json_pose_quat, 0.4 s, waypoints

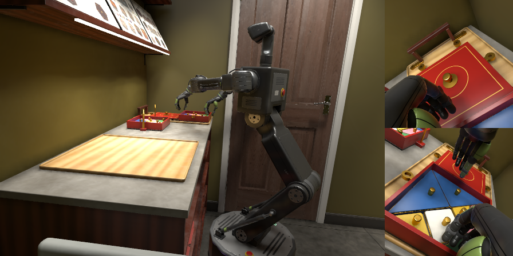R 491 -181 916, -1 14 -99, 86 50 7, 22, tips 16 28 124, 21 65 125, 5 65 125, -12 66 122, -28 67 109. L 658 -53 946, 6 -11 -99, -87 -50 0, 22, tips 15 -28 124, 21 -65 125, 4 -65 125, -12 -66 122, -28 -68 109. Base. Camera -535 1294 1196, 61 -76 -22, -77 -63 4
{"right": {"position": [0.491, -0.181, 0.916], "rotation": [0.038, -0.495, -0.866, -0.060], "gripper": 0.022, "thumb": [0.016, 0.028, 0.124], "index": [0.021, 0.065, 0.125], "middle": [0.005, 0.065, 0.125], "ring": [-0.012, 0.066, 0.122], "little": [-0.028, 0.067, 0.109]}, "left": {"position": [0.658, -0.053, 0.946], "rotation": [0.032, 0.863, -0.501, 0.052], "gripper": 0.022, "thumb": [0.015, -0.028, 0.124], "index": [0.021, -0.065, 0.125], "middle": [0.004, -0.065, 0.125], "ring": [-0.012, -0.066, 0.122], "little": [-0.028, -0.068, 0.109]}, "base": [0.000, 0.000, 0.000]}

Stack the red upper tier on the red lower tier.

{"right": {"position": [0.491, -0.181, 0.912], "rotation": [0.039, -0.499, -0.864, -0.061], "middle": [0.004, 0.065, 0.125], "ring": [-0.013, 0.067, 0.122], "little": [-0.027, 0.067, 0.109]}, "left": {"position": [0.658, -0.052, 0.923], "index": [0.021, -0.065, 0.126], "middle": [0.004, -0.065, 0.126]}}
